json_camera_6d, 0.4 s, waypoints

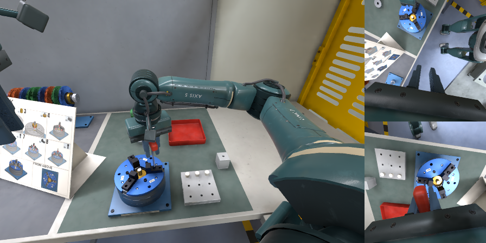R -90 89 496, -3 80 59, -90 25 -37, 17. L -248 11 235, 0 82 57, 37 53 -76, 22. Base. Head -37 34. Camera 522, 0 -82 -57
{"right": {"position": [-0.090, 0.089, 0.496], "rotation": [0.445, 0.542, -0.713, -0.895, 0.246, -0.372], "gripper": 0.017}, "left": {"position": [-0.248, 0.011, 0.235], "rotation": [0.929, -0.208, 0.305, 0.369, 0.529, -0.764], "gripper": 0.022}, "base": [0.000, 0.000, 0.000], "head": [-0.648, 0.602]}

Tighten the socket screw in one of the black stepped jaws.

{"right": {"position": [-0.090, 0.083, 0.493], "rotation": [0.446, 0.538, -0.715, -0.895, 0.246, -0.372], "gripper": 0.000}, "left": {"position": [-0.248, 0.011, 0.236], "rotation": [0.929, -0.208, 0.305, 0.369, 0.528, -0.765], "gripper": 0.022}, "base": [0.000, 0.000, 0.000], "head": [-0.647, 0.602]}
